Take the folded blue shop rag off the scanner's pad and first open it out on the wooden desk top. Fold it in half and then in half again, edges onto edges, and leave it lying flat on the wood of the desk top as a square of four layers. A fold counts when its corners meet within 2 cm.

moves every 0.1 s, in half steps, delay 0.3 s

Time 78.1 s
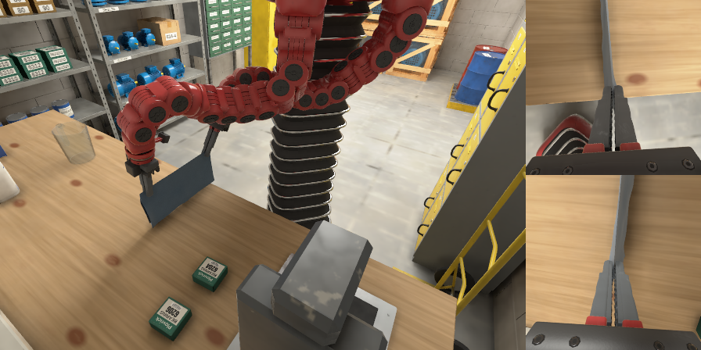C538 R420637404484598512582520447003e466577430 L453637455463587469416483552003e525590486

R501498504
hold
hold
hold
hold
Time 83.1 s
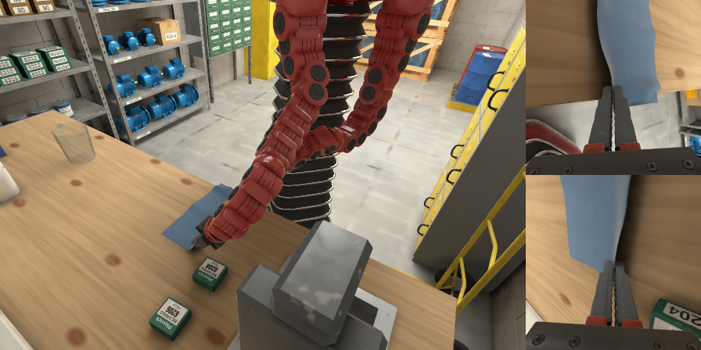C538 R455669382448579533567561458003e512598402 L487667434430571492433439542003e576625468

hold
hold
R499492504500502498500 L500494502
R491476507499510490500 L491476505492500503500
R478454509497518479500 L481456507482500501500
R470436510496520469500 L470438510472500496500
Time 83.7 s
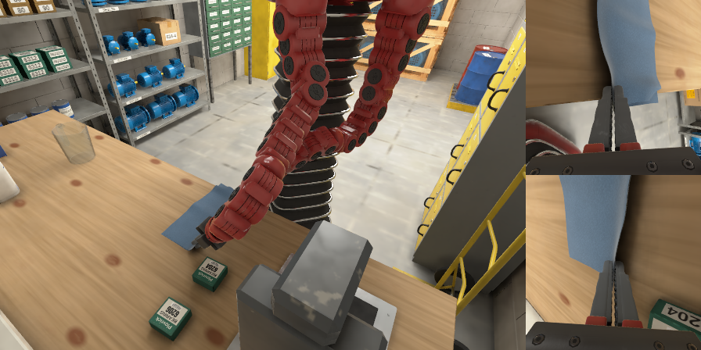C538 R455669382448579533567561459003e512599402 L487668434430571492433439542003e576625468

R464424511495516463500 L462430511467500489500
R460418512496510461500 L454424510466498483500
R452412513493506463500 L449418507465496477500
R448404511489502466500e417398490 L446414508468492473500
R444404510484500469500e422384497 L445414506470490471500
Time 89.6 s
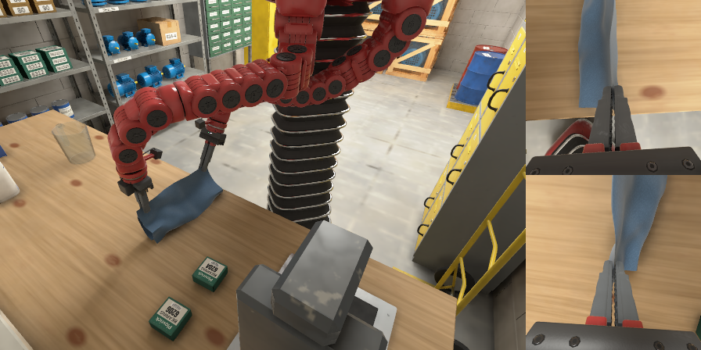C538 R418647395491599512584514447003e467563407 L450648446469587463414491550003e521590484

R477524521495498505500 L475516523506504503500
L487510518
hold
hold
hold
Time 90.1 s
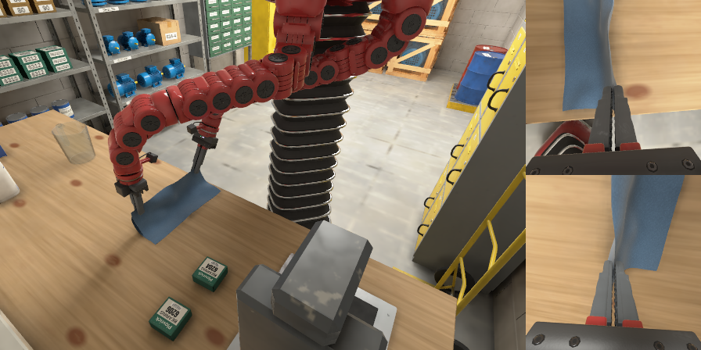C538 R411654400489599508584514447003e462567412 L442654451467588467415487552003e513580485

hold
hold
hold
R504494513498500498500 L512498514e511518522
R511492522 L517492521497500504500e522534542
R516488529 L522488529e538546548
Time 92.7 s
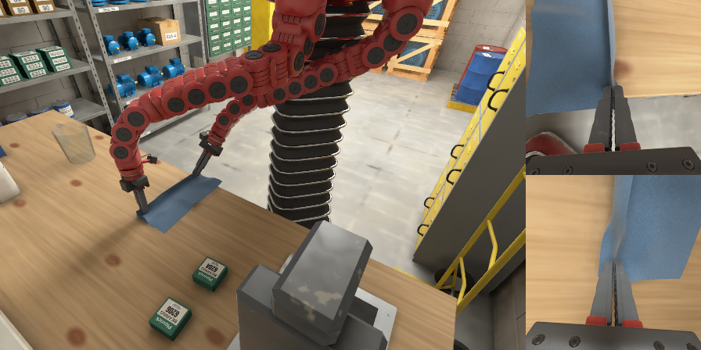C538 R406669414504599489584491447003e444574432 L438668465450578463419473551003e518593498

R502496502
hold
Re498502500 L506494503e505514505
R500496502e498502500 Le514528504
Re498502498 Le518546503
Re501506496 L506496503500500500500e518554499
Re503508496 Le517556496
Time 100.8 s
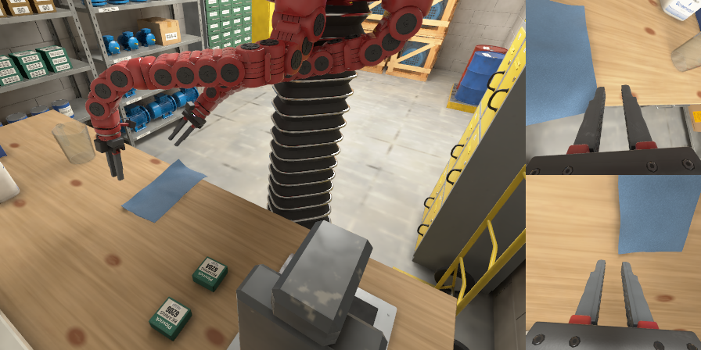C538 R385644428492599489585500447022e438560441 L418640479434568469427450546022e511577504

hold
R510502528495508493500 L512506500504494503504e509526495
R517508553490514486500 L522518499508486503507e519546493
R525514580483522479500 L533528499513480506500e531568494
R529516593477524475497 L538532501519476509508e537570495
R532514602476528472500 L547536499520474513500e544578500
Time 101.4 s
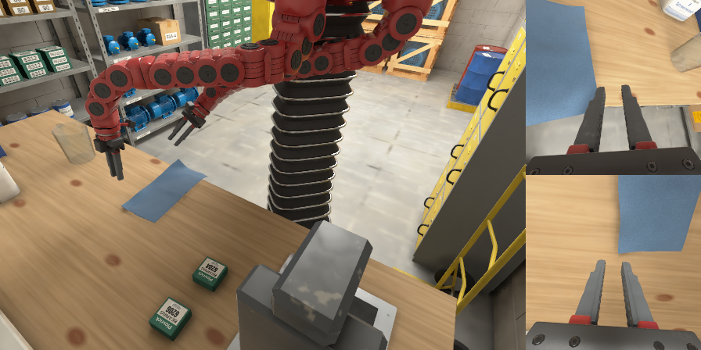C538 R385643428493599489584500446022e438559442 L417640479434568469427450546022e511578503

R536514602472528472500 L548534501522474515500
R538514598470530471496 L557536498522474517500
R541514595469530473496 L561534501522476517500
R541514591468530473500 L564530501523478520500
R544514589467528475497 L569530500523478520500
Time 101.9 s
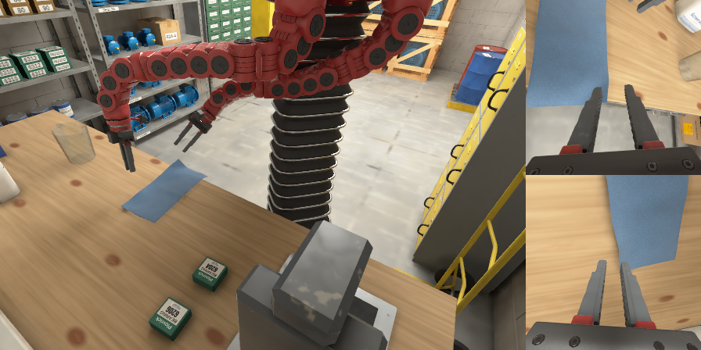C538 R390647444505597476574480435019e433559459 L424646478435568467424442529031e519592502

R543514591469530477500 L571528500523480522500
R548516590469530477500 L571528498523480522500
R552516588471530478500 L571532496523482520500
R554518587471530478495 L570532492524482518500
R565520584473528478500e525542621 L564534489522484515500
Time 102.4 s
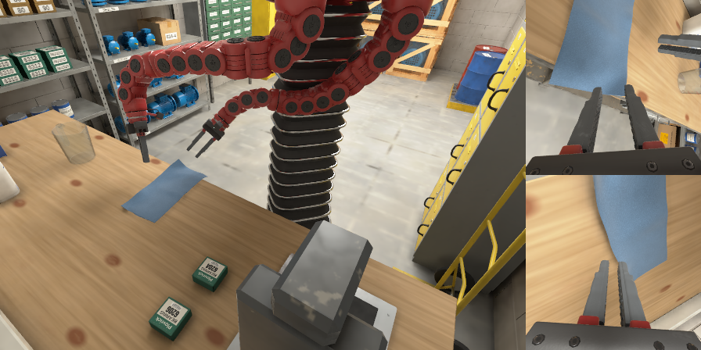C538 R398650461514588456555456429012e431565483 L436652478432566467429430508031e533607502

R573526583475528476500e529540619 L561540485520484513500
R577528580477526477500e532530618 L549544481518486513500
R580526574479524479497e538540604 L544548478517488510500
R578524564481520481500e539542593 L531548478515490510500
R573522551482514483500e541542577 L523546483513492508500
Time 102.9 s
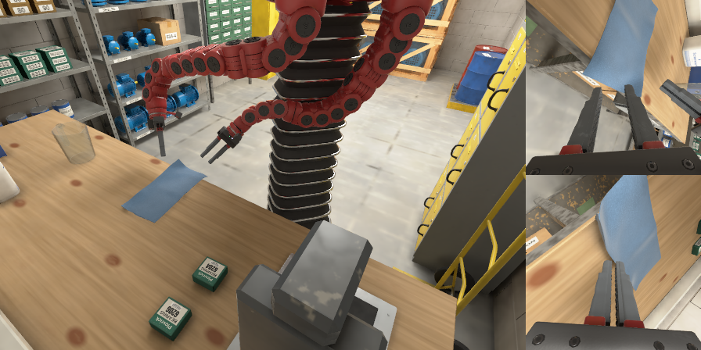C538 R408655477516576438534436431005e435573505 L448658477429563469437423490031e547618500

R563518537484510488500e538542562 L514546486
R557514526485504490500e534542547 L507540493
R540508516489502492500 L505528495
L505518497
hold
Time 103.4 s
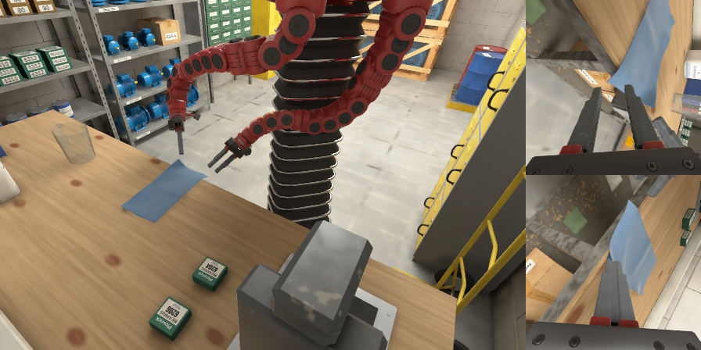C538 R422660489516566426516425436000e442580522 L454668473427562470442421478031e554624498

hold
R504498501
hold
hold
hold
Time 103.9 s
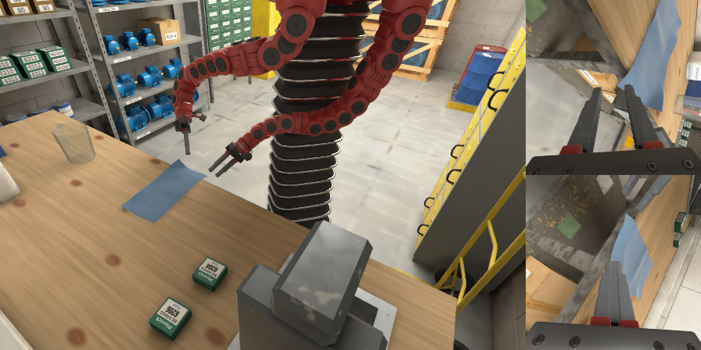C538 R427661491518562423513421440000e445584526 L455671472427562471443421477031e554625497

R502498498
R505498497 L502498498
hold
hold
L502498498
hold
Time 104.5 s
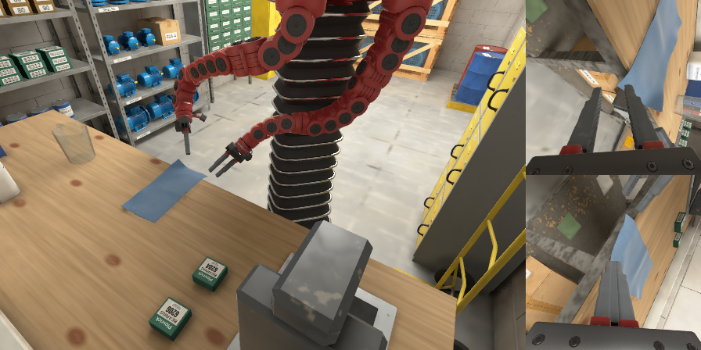C538 R427661491518562423513421440000e445584526 L455671472427562471443421477031e554625497

R502498500
hold
R502498500500500500514 L490500497500500500513
L469506491
R502498500500500502528 L450508485
L442508482502500500500
R502498500500500500529 L448504480
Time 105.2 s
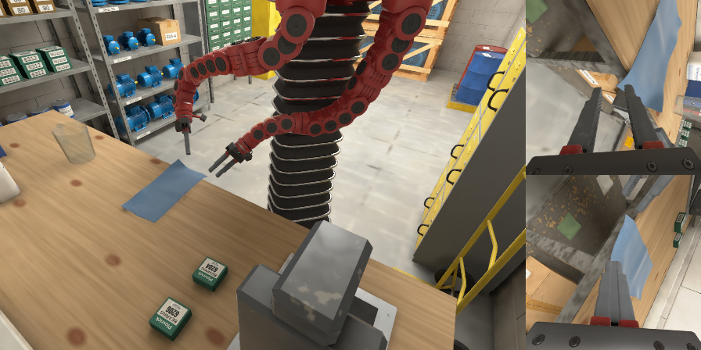C538 R427661491518562423513421440000e445584526 L454672472427562471443421477035e554625497

L460498484502500500500
R504496501500500500515 L475488490500500500493
L492482497
L504474503
L511472506502500500493
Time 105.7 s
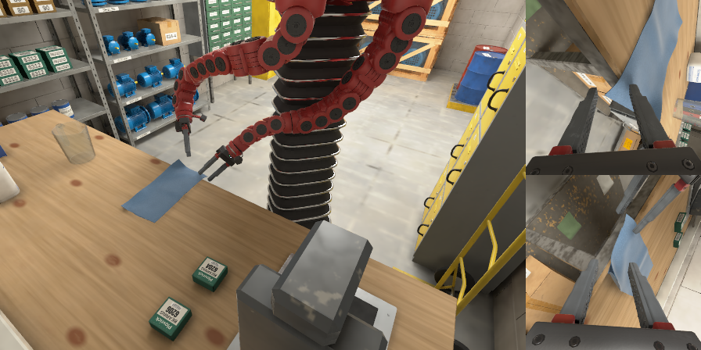C538 R427661491518562423514421440042e445583526 L445673469427561471443421477044e544620494

L514478504500500500493
L510482501500500500493
L506488501500500500493
R502498500 L506496501500500500493
L506500501500500500493
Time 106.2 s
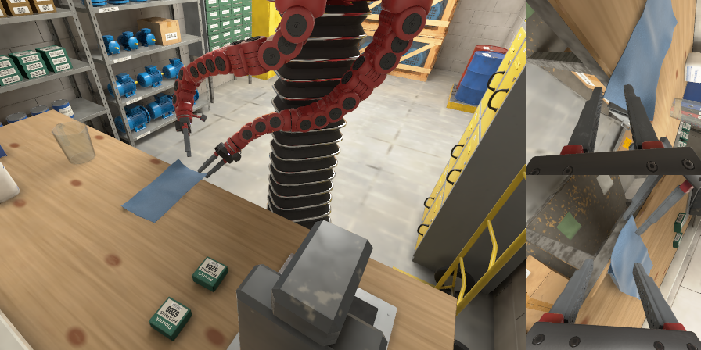C538 R427661491517562423514421440056e445583526 L445670469427562471443422477030e544619494

L506500501500500500493
R504498501 L504498501500500500494
L502498500500500500496
L500498500500500502497
R502498500 L500498500500500502497
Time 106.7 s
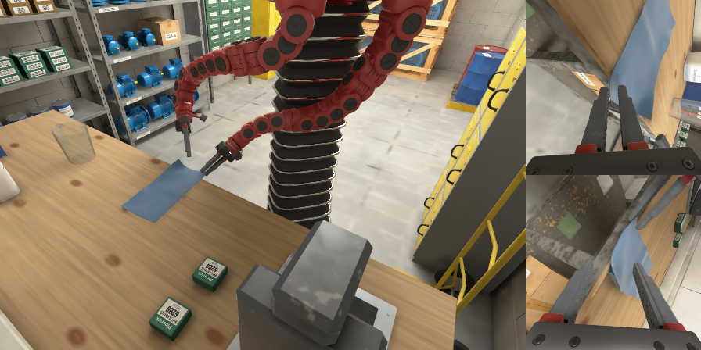C538 R427661491517562423514421440056e445583526 L446669469427562471443422477012e545620495

hold
L502496500500500500497
hold
hold
L502498500500500500504
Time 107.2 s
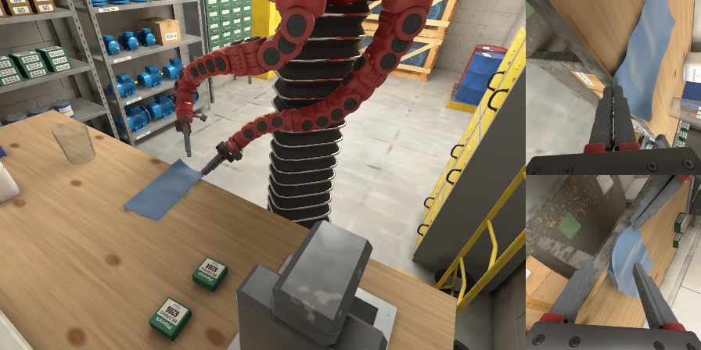C538 R427661491517562423514421440056e445583526 L446669469427562471443421477002e545620495

L502496500
L496482499
L488462496
L479448493
L471440490
L465442489
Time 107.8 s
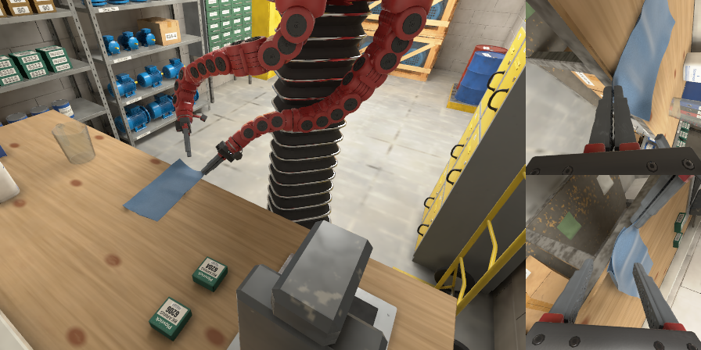C538 R427661491517562423514421440056e445583526 L446668469427562471443421477002e545620495

L463444489
L471460492
L482472495
hold
hold
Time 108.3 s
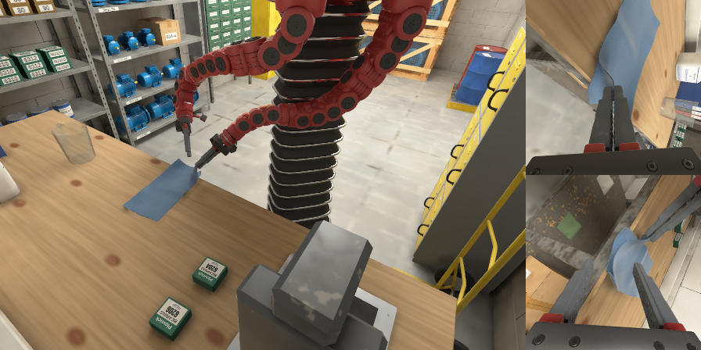C538 R427661491517562423514421440056e445583526 L440659467427562471443421477002e540614494

hold
hold
hold
hold
hold
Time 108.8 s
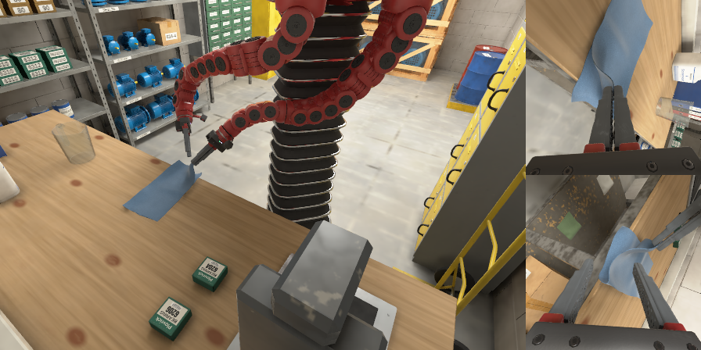C538 R427661491517562423514421440056e445583526 L438656467427562471443421477002e538612493

hold
R507508493500504500503 L507516509500498500500
R510518487500510500504 L510532518500496500500
R513528482500514500500 L513546524500494500500
R515532480500518500500 L514550526498494500500
R515530480500518500500 L513546524
R515530482500518500504 L511540520
R515526482500516500500 L510536518
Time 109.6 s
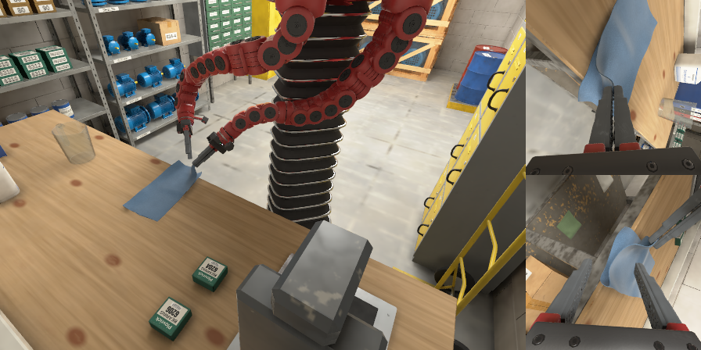C538 R428663490515562423512421440060e445583526 L438659469427562470443421476002e538613495

R513526482502514500500 L510536514
R510516487502510500500 L506526511
hold
R504502499
hold
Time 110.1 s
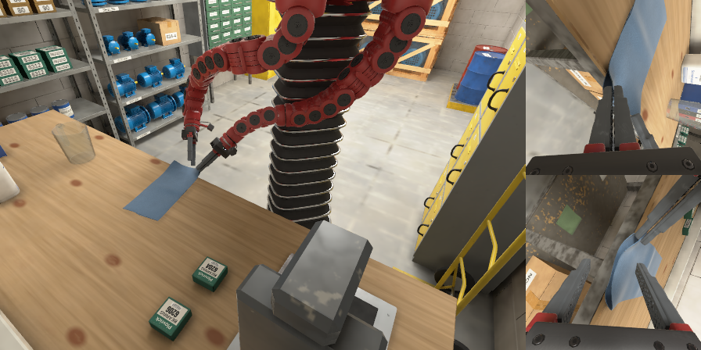C538 R430670486506561421505421439064e447585526 L440668472428562468443421475002e539616498

hold
hold
hold
R500498500
hold
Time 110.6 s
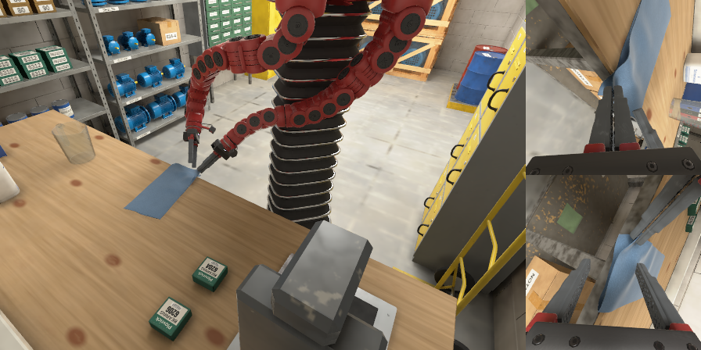C538 R431671485504562422503421438064e448585526 L440670473428562468443421475002e539616498

hold
R500498500
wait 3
R487498504500508500496
R473498508500516500493
R452500511500524502500
R440500512500530502493
R436500507498532502500
R439500501498530500500
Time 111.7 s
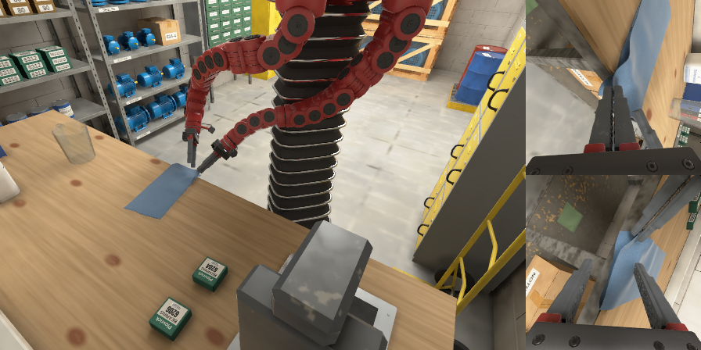C538 R429671485502562421501421438057e448585526 L441670473428562468443421476002e539616498

R454500483
R470498467500512500494
R485496462
R493494467502502502493
R498488484
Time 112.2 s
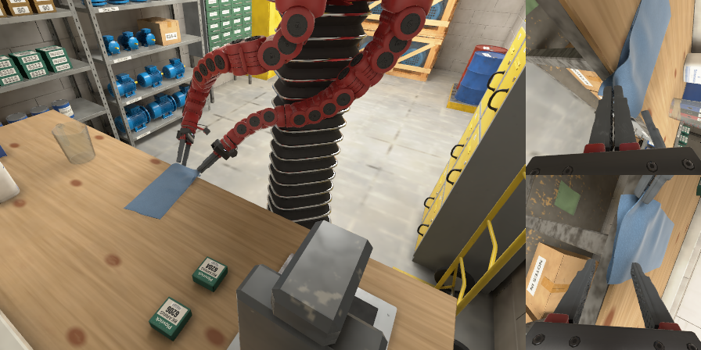C538 R418671487488561422490421440050e449587526 L440670473428562468443421476002e539616498

R499484496500500502493
R503484507500500500500
R505486511500500500493e498488516
R505488511e498492512
R505490509500500500493e498494512
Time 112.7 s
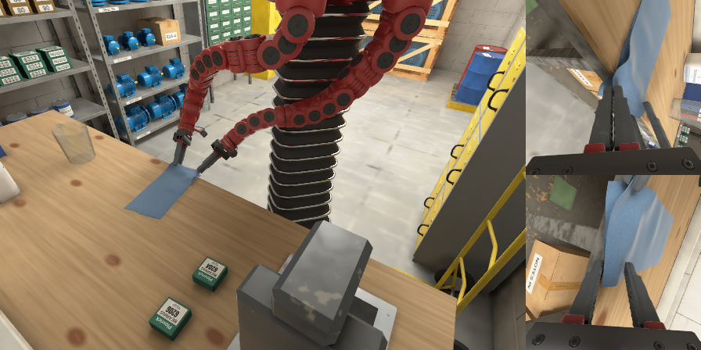C538 R416670482486561422490421439030e446584523 L440670473428562468443421475002e539616498

R503494507
hold
R502498502500500500493
hold
hold
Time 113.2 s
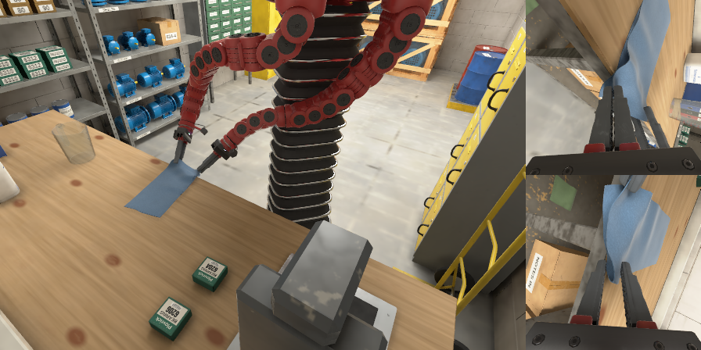C538 R416669483486561422489421440021e446582525 L441670473428562468443421476002e539617498

hold
R502498500500500500493
R502498500500500500504
hold
hold
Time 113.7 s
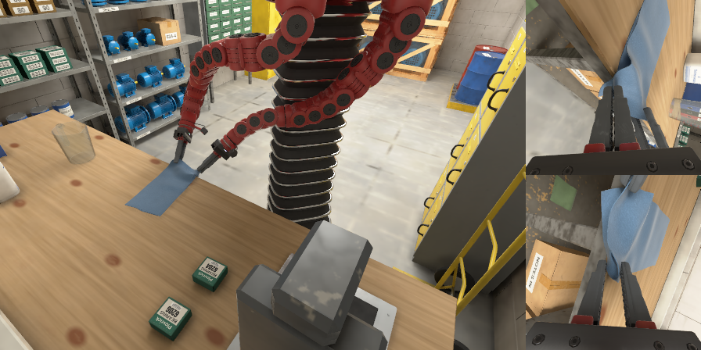C538 R416669483486561422489421440020e446582526 L440670473428562468443421476002e539617498

hold
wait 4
R502500498500500500510 L504498503
R503500496500500500515 L503498505502498502500
R505504495 L503500507
R507506497500500500507 L503500507
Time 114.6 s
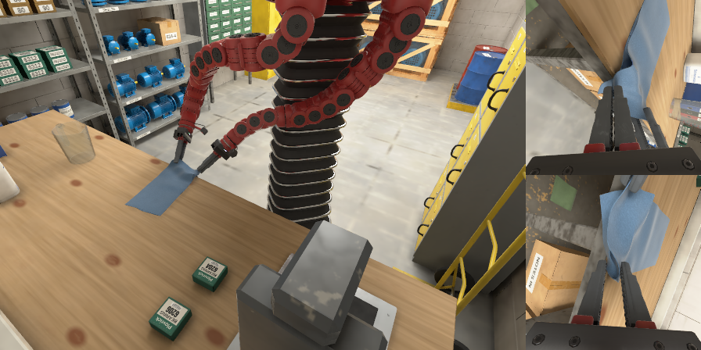C538 R416669483486561422489421440023e446582525 L441670473428562468443421475002e539617498

R508512497 L503500508500500500500
R510514499502500500504 L505500509
R512516500 L505498509
R512516502 L505498507
R508512503500500500500 L503498505
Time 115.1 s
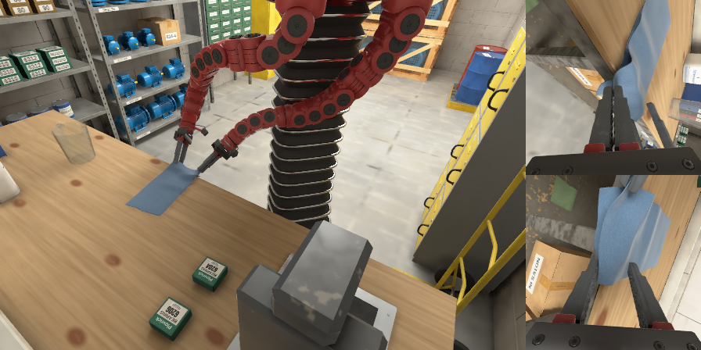C538 R417670483486561422489421440045e446583525 L441670474428561468444421475002e539617499

R506506503
hold
hold
hold
hold
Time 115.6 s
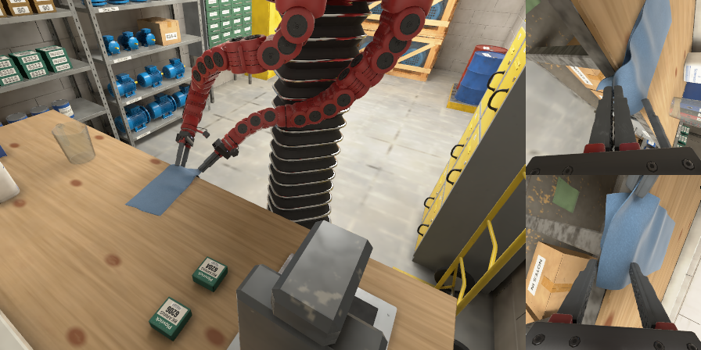C538 R418673483486562423489421439045e448586525 L441670475428562468444421475002e540617500

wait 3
R501498492500500500506
R502500486500500500510
R503500478
R504500474500500500493
R505494482
R503486492
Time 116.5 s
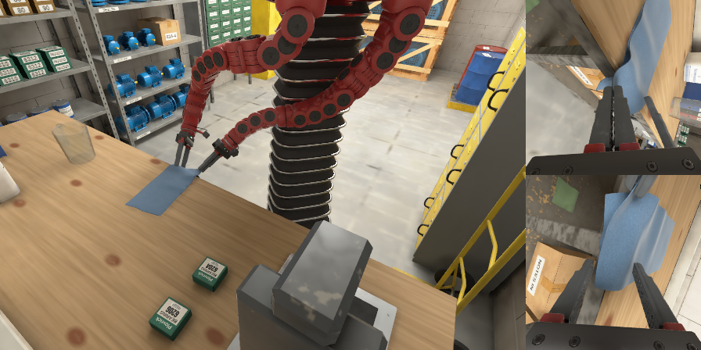C538 R418673482486562422489421439055e447586524 L441670475428562468444421475002e539617500

R503480505500500500493
R505480511500500500493
R506484515500500500493
R506488515500500500493
R504492515500500500493
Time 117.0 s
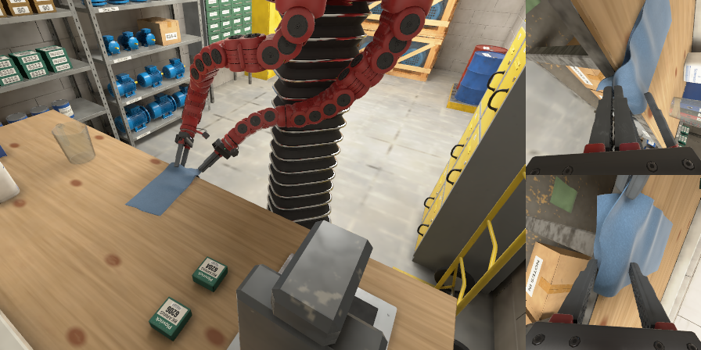C538 R418672480486562423489421439042e446584523 L441670475428562468444421475002e539617500

R504498513500500500493
R505502511500500500493
R503504510500500500493
R503502507500500500493
R501500504500500500493
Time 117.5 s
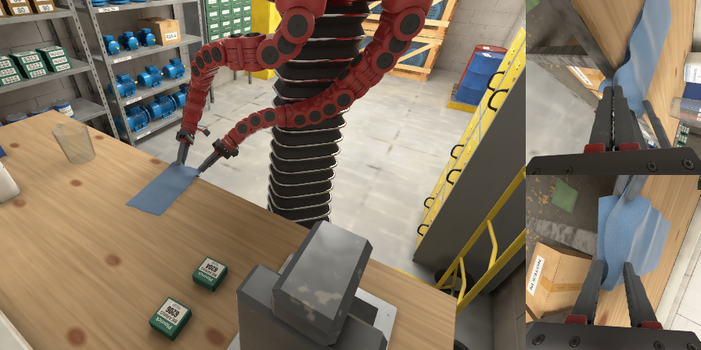C538 R419670483486562423489421439024e447582525 L441670475428562468444421475002e539617500

R502500502500500500493
R502498500500500500495
R502498500500500500497
R502498498500500500497
R502498500
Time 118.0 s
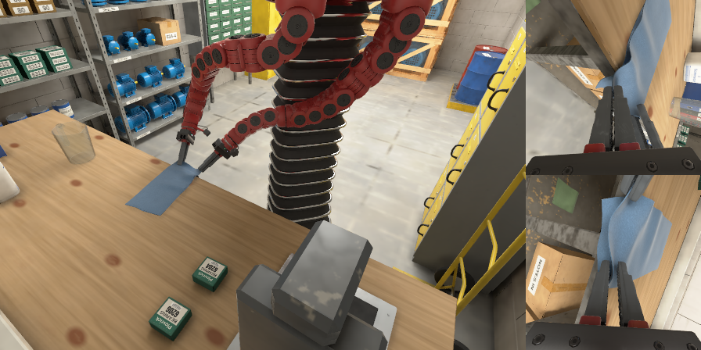C538 R419671484486562422489421439008e448584525 L441670475428562468444421475002e539617500

R502500500500500500497
hold
R502500500
R502500500500500500504
hold
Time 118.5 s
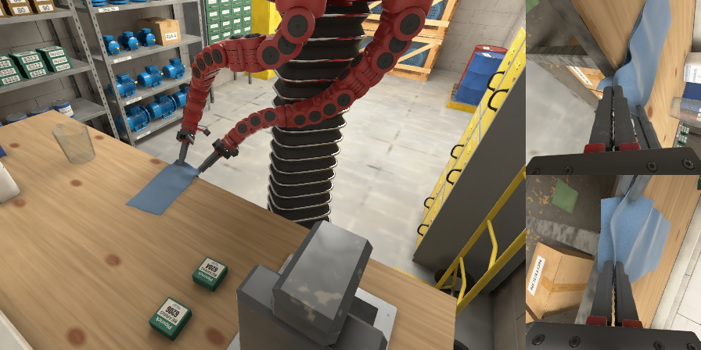C538 R419671484486561422489421440003e448584525 L441670475428561468444421475002e539617500

L500498500500500500510
R502498498 L500496500500500500506
R504496499 L498494500500502500514
R504494501 L498492500
R504492501 L500488500500502500521
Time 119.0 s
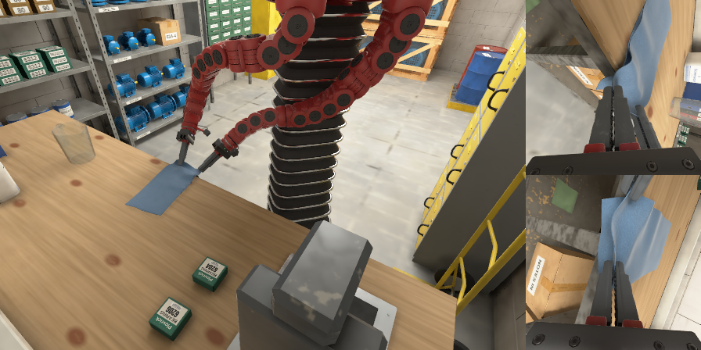C538 R419671484486561422489421440003e448584525 L441670475428562468444421475007e539617500

R504492503 L506488501500500500500
R502490500 L516488504500500500513
R502490502 L519494507
L521500507500500500512
R502492502 L515510506
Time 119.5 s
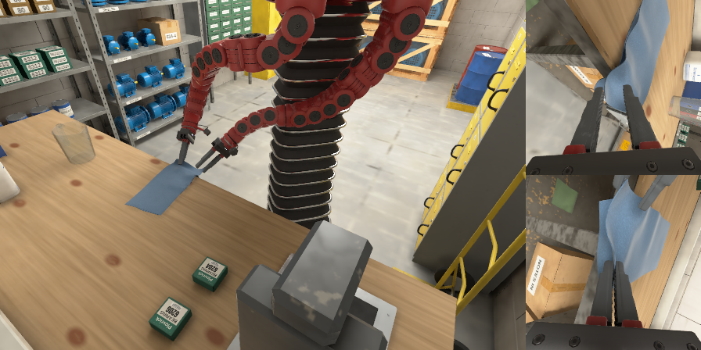C538 R419670484486561422489421440002e448583526 L441669476428562468444421475034e539617499

L510522503500500500510
R502496500 L500530500
L494534497
L492526497
hold
